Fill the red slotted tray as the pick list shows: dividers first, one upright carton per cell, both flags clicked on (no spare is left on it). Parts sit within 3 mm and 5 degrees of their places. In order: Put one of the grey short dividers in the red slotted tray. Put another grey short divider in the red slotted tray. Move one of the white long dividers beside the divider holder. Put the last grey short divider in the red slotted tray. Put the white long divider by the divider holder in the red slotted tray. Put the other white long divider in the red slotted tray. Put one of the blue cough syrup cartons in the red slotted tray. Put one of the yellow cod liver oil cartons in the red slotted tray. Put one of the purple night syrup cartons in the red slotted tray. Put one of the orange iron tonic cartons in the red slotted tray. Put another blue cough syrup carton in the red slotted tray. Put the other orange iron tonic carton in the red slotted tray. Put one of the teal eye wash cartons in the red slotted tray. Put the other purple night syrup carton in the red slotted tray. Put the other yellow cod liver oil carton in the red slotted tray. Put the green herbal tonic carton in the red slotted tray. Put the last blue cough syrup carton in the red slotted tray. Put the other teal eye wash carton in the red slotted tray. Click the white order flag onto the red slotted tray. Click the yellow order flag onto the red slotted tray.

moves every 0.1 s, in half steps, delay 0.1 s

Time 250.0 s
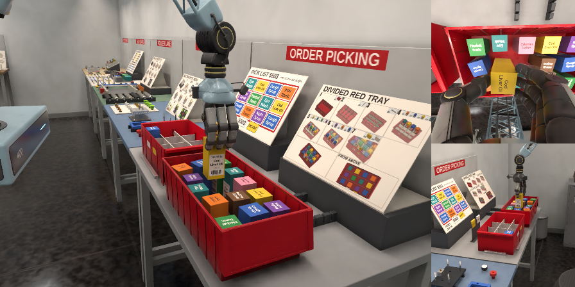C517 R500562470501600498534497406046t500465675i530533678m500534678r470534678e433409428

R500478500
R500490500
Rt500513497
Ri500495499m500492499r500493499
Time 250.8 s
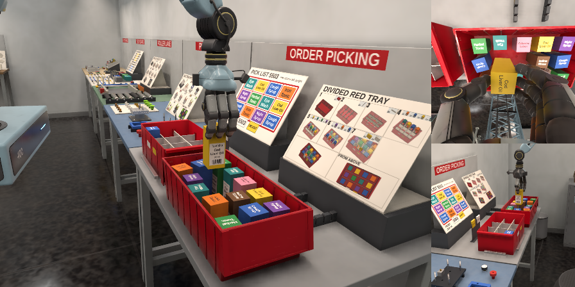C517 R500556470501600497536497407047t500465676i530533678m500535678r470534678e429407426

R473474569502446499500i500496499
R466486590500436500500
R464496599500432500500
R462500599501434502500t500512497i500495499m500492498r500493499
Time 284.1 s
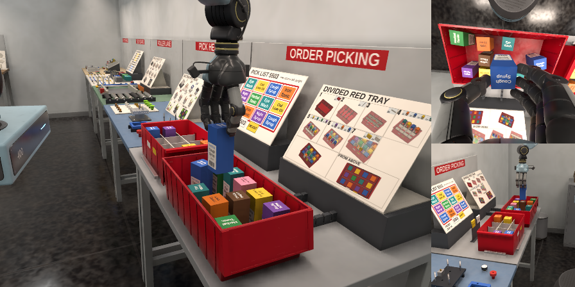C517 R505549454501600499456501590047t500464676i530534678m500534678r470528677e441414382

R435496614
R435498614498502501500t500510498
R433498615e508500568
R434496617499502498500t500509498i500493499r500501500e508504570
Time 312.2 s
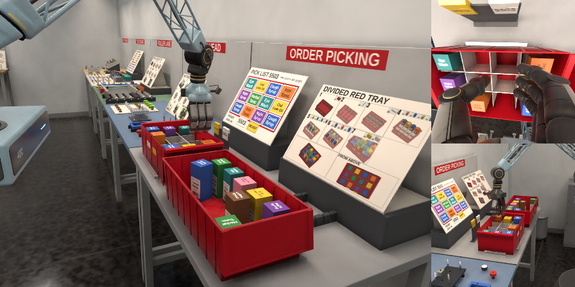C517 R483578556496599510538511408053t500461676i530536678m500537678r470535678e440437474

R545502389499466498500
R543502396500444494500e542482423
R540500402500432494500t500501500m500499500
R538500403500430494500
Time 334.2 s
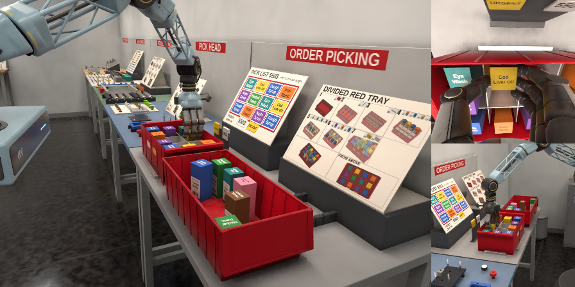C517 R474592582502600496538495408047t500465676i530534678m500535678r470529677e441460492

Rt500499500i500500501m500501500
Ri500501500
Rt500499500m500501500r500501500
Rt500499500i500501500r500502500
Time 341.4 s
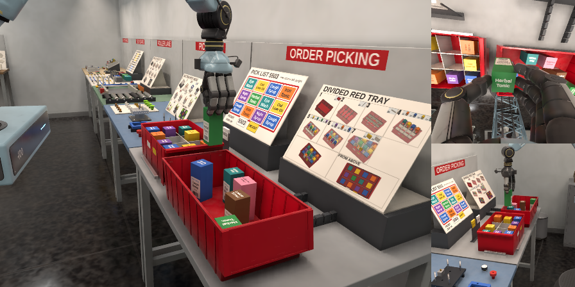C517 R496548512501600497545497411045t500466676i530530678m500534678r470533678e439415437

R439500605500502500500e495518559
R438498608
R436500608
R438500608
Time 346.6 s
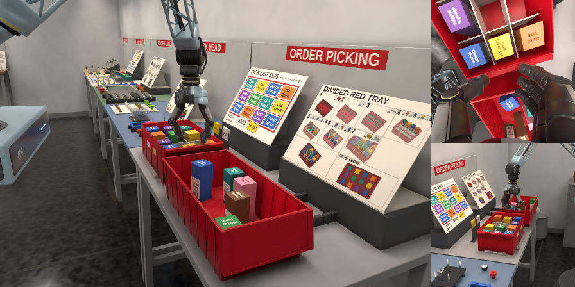C517 R482577515502600501599498513058t500459676i530539678m500540679r470539678e457429435

R542506385500436500500e522500397
R542510385500434500500e522506395
R534520404500444500500e523514415
R522530436500458500500e523520448
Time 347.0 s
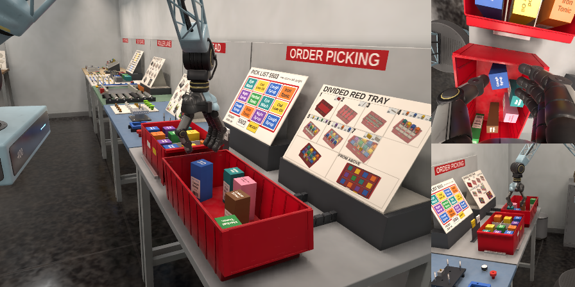C517 R490578492502600502583497556058t500458676i530539678m500540679r470539678e461429414

R509528473499476498500e517518479
R502516493498490499500e509510495
R499502498e501502502
Re499498502
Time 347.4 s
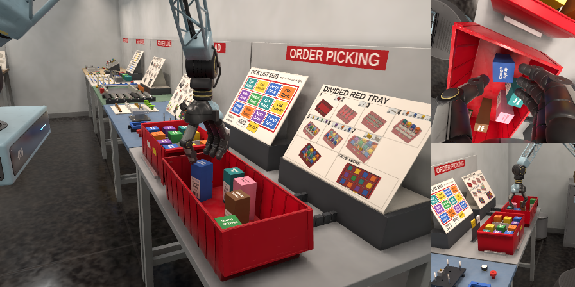C517 R492582486502600502573497568058t500458676i530539678m500540679r470539678e464432407

R500500500500500500500
R500504500
R500516500
R501526502
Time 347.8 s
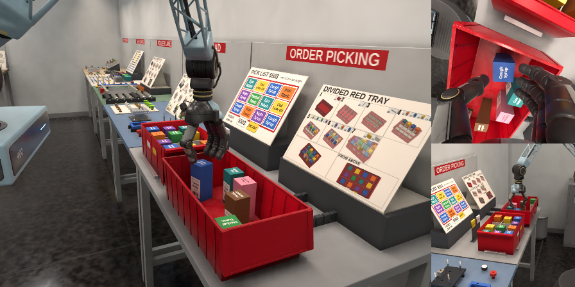C517 R492583486502600502573497568058t500458676i530539678m500540679r470539678e464432407

R499532502
R500530500
R498524499
R500518500
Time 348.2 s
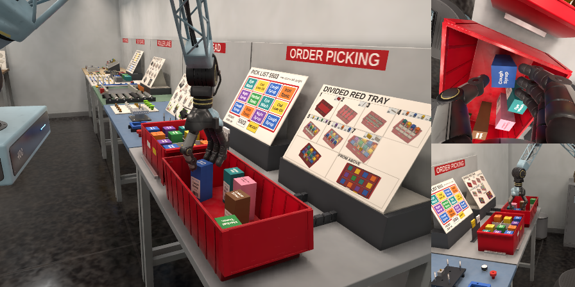C517 R492590486502600502573497568058t500458676i530539678m500540679r470539678e467435410

R499510498
R500504500
hold
Rt500502500i500498500m500497500r500497500
Rt500501500i500499500m500499500r500499500
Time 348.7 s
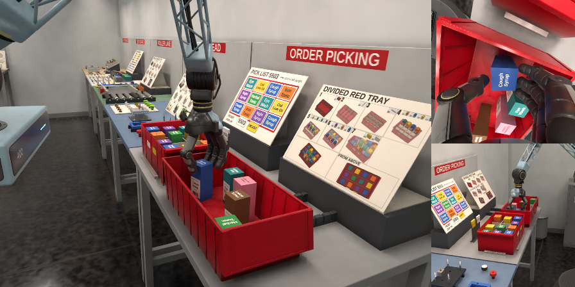C517 R492591486502600502573497568058t500458676i530539678m500540679r470539678e468436411

R502498499t500507499i500496499m500496499r500496499
Rt500501500i500498500r500498500
Rt500503500r500498500
Rt500509498i500495499m500495499r500495499
Rt500510498m500494499r500494499
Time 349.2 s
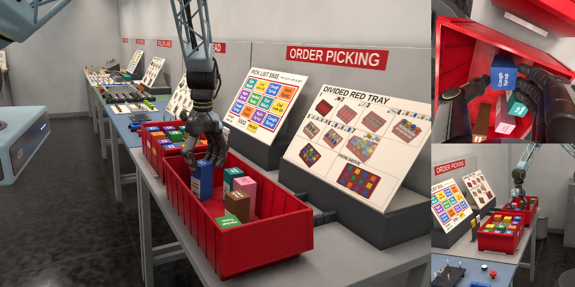C517 R492591486502600502573497568052t500462675i530537678m500536678r470536678e468436411

R500500500t500518495i500491498m500490498r500490498
R501496502t500522494i500488498m500486498r500490498
R501484502t500520494m500486497
R500466500i500486498m500483497r500494499
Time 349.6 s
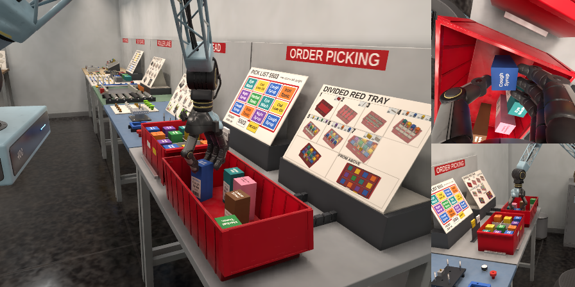C517 R492590487502600502573497568046t500467675i530536678m500536678r470525676e467435410

R499438498t500515496m500483497r500498500e476470473
R499416498t500513497i500487498m500487498r500501501e468462465
R500402500t500510498i500490498m500489498r500503501
R501400502t500509498i500492498m500490498r500504501
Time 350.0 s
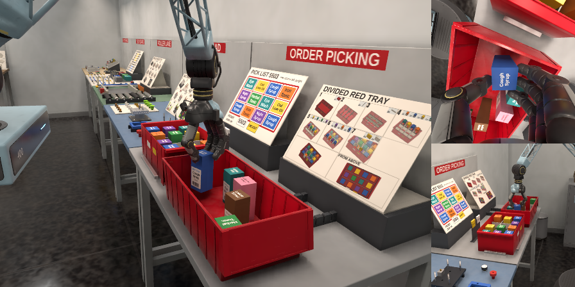C517 R492577486502600502573497568046t500467675i530535678m500536678r470523676e461428405

R502400501t500507499i500493499m500491499r500504501
R502406501t500506499i500494499m500492499r500504501e459466472
R502428499t500505499m500491498
R502454499m500492498
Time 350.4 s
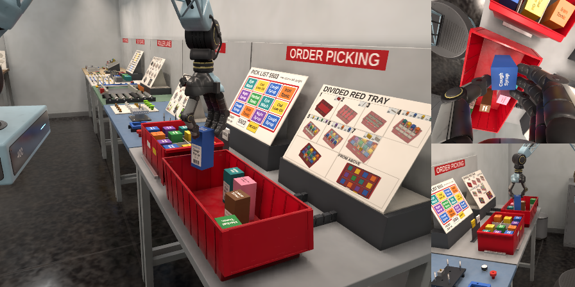C517 R492558487503600502573497568047t500465676i530535678m500535679r470527677e452420399

R500480500t500505499i500495499r500502500
Rm500493499
Rt500507498r500501500
hold
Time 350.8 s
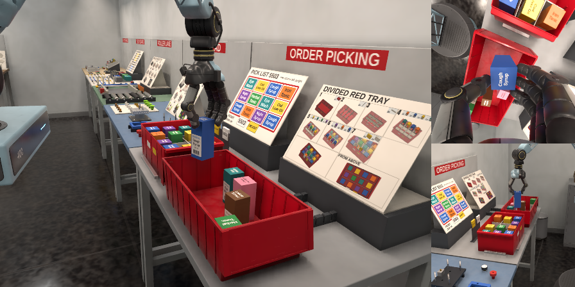C517 R492554486502600502573497568048t500464676i530534678m500535678r470529677e451419399

R500498500t500508498i500495499m500493498r500499500
R498486509500510500500
R497470521500524500500t500508498m500492498
R494464547500542500500i500494499
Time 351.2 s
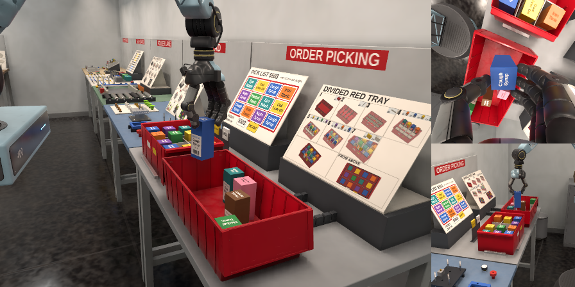C517 R492554487502600502575497566047t500464676i530534678m500535678r470529677e450419399

R492472572501556502500e494494562
R491486591501564502500e502504578
R491496598500566500500e504510584
R486500597500566500500
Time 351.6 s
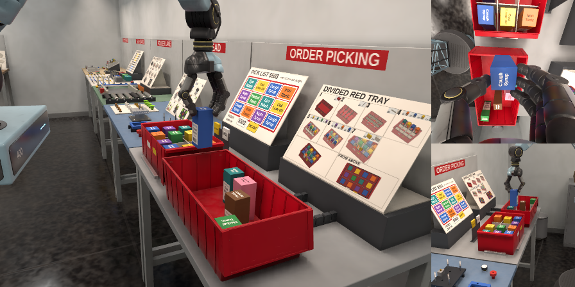C517 R491548502502600501595498530047t500464676i530534678m500535678r470528677e449418415

R486500597500566500500
R487500599500568500500
R487500599499568498500
R486498601499566498500e494520585
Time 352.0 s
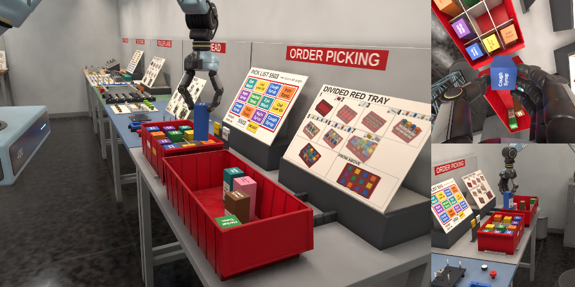C517 R488549522501600499599499484047t500464676i530534678m500535678r470528677e448421433

R485498599501566498500e495524582
R489500598501566498500
R489500600501566498500
R487506599499566498500
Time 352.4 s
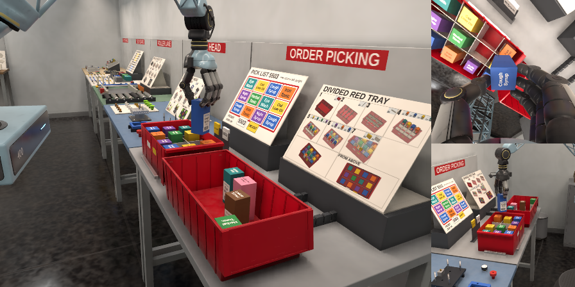C517 R486549542501600498581498441047t500464676i530534678m500535678r470528677e446426450

R488514596499566498500
R489538575501558498500e494542572
R492566550501548498500e502544555
R497590521501530498500e511544543
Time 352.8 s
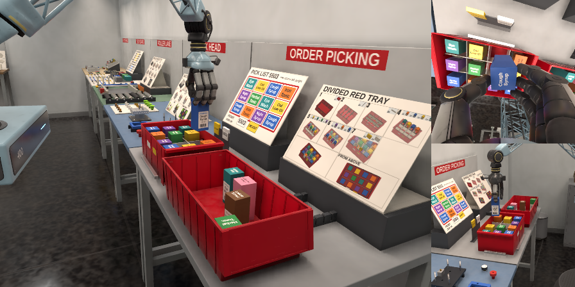C517 R483554560501600497549497413047t500464676i530534678m500535678r470528677e445435466

R500600508501514498500e515542533
R500604500
R501606498
R503592497
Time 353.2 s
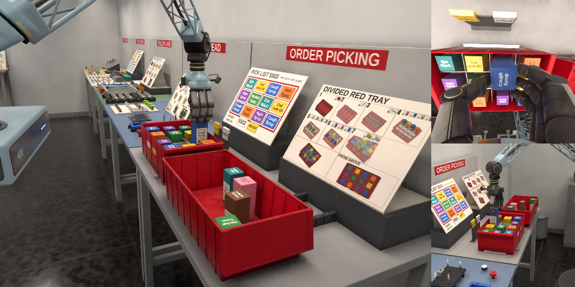C517 R483572562502600497539496408047t500464676i530534678m500535678r470528677e448442471

R499568498
R499538496
hold
R499502498
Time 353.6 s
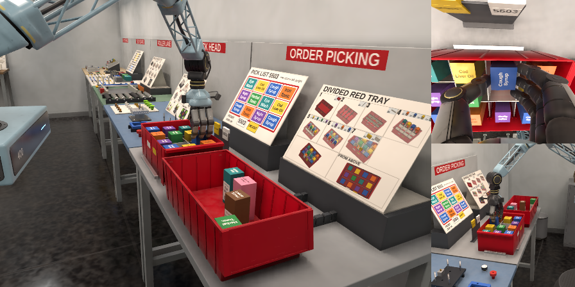C517 R484587561502600497540497408047t500464676i530534678m500535678r470528677e450449476

hold
hold
R500508500
R502516499502500499500
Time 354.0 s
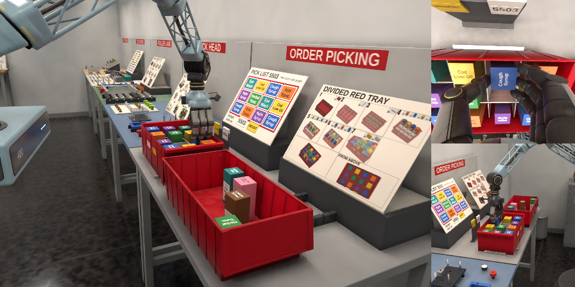C517 R483587561502600497540497408047t500464676i530534678m500535678r470528677e450449476

R502520499e509512502
R502514499t500506499i500496499m500494499e508510500
R500508500t500502500i500499500m500498500
Rt500499500i500501500m500501500
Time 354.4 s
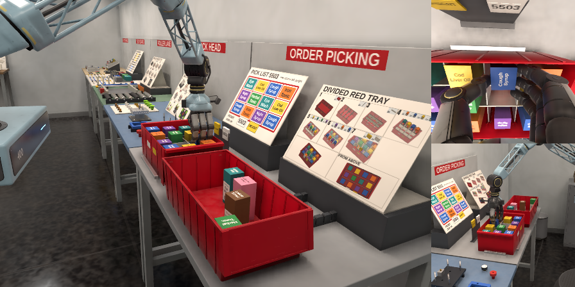C517 R484591561502600498540497408048t500464676i530534678m500535678r470528677e451451476

Rr500501500
Rt500499500i500501500m500501500r500502500
Rt500499500i500501500m500501500
Rt500497500i500503500m500503500r500504500
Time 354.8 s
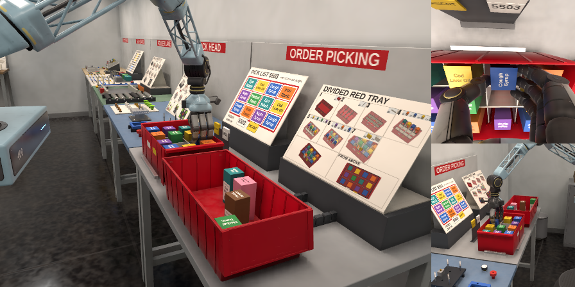C517 R484591561502600498540497408051t500463676i530536679m500537679r470529677e451451476

Rt500494500i500504500m500505500r500507501
Rt500496500i500503500m500503500r500508501
Rm500501500
R500496500m500499500r500504500
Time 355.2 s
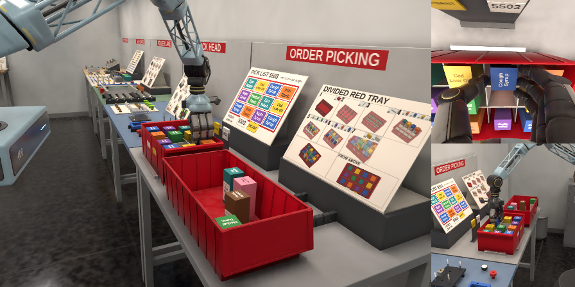C517 R484591561502600498540497408058t500459676i530539679m500540678r470536678e451451476

R500482500
R499466498
R499450498
R502444491t500501500i500499500m500499500
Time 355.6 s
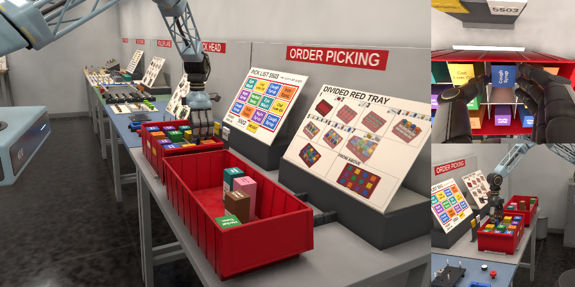C517 R484587561502600498540497408058t500459676i530539679m500540679r470539678e450449475

R516446459e501458458
R530456419e510452437
R541476390m500499500r500499500e517454425
R543492381499498502500t500501500i500499500m500498500r500498500
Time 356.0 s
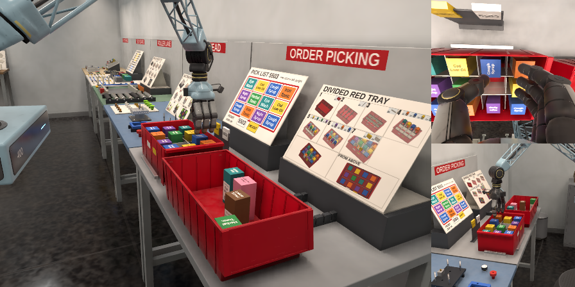C517 R489577548503600498540498408057t500459676i530539679m500539679r470539678e451439463

R543500381
R546500378r500499500
R544500377e515472424
R544500379e516476421
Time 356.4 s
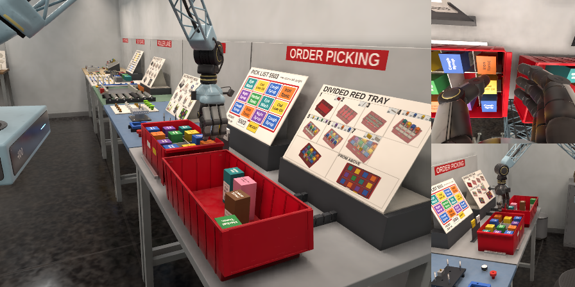C517 R497577524502600498541498409055t500460676i530538679m500537679r470537678e453432449

R544500379
R544498379498498501500
R543498381
R543498383e512486427
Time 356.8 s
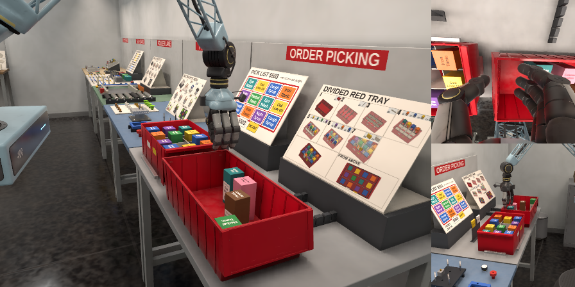C517 R505577503502600498541497409054t500460676i530538679m500537679r470537678e455428438

R544510387501500502500e518496429
R540524394e521504440
R529536428e521514470
R513540463498498501500e520518490
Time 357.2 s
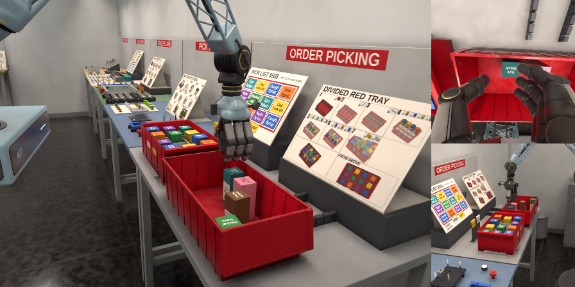C517 R514580479501600498541498409054t500460676i530538679m500537679r470537678e459427422

R503528489
hold
hold
hold
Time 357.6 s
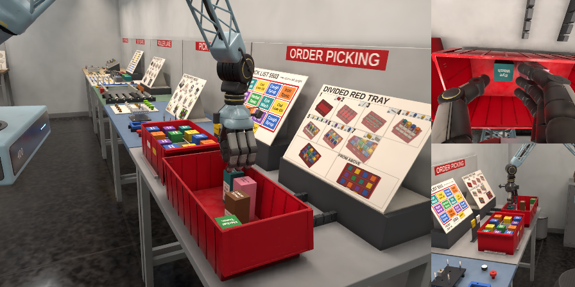C517 R514584478501600498542497409054t500460676i530538679m500537679r470537678e460429423

hold
R500512500
R499526498500502500500
R499536498
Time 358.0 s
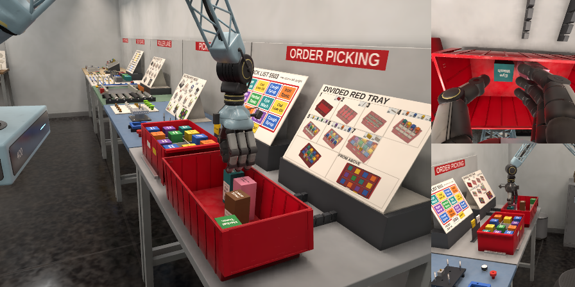C517 R514585478501600497542497409054t500460676i530538679m500537679r470537678e461430423

R499534498
R499526498
R499520498t500502500i500497500m500497500r500498500
R499514498t500501500i500499500m500499500r500499500
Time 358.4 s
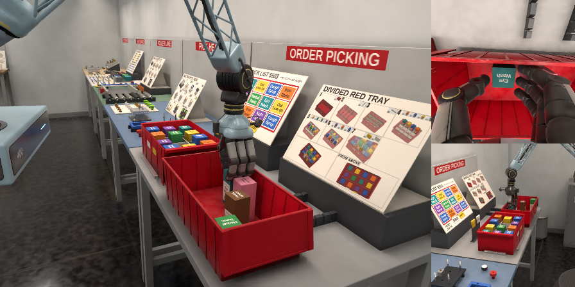C517 R514592478501600497542497409054t500460676i530538679m500537679r470537678e464434425

R499506498t500507499i500496499m500496499r500497500
Rt500514497i500492498m500493498r500493499
Rt500519495i500489498m500490498r500490498
Rt500517495i500491498m500490498r500490498
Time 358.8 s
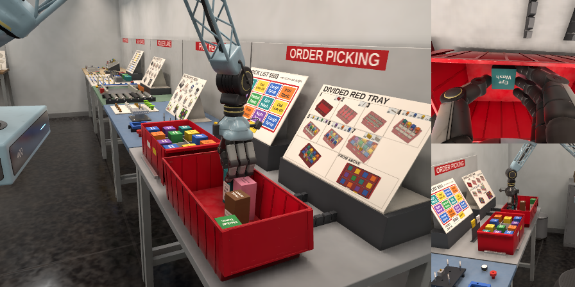C517 R514593477501600497542497409044t500466675i530533678m500533678r470533678e464434426

Rt500521493i500488497m500486497r500491498
R500494500t500519494
R500480500t500519494i500486497m500484497r500495499
R499456498t500517495i500487497m500484497r500498500e482476480
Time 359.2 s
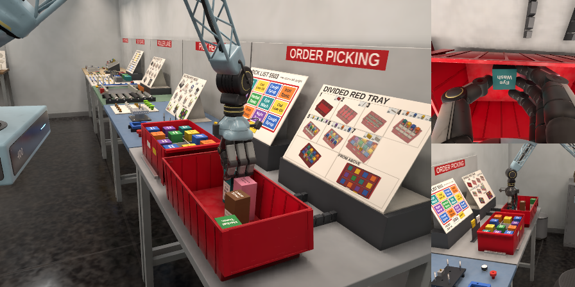C517 R514591477501600497542497409042t500469674i530533678m500534678r470522675e463433425

R498430499t500515496i500488498m500485497r500500501e470462473
R498410499t500514497i500489498m500486497r500502501e461454469
R498400501t500512497i500490498m500487497e455450473
R500398500t500511497i500491498m500488497r500502500e454452473
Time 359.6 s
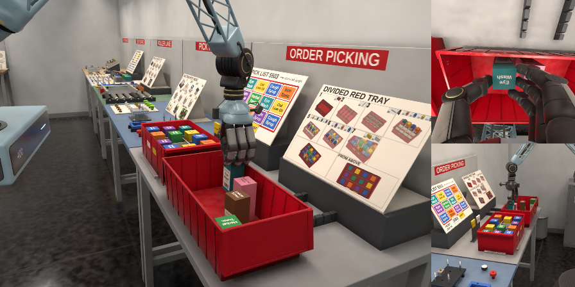C517 R514575477501600498542497409042t500468675i530533678m500533678r470523676e456424420

R504398499t500510497i500492498m500489497r500503500e454456475
R502414499t500509498m500490498e459466480
R502438499t500508498i500493499r500502501e472478487
R500466500t500509498
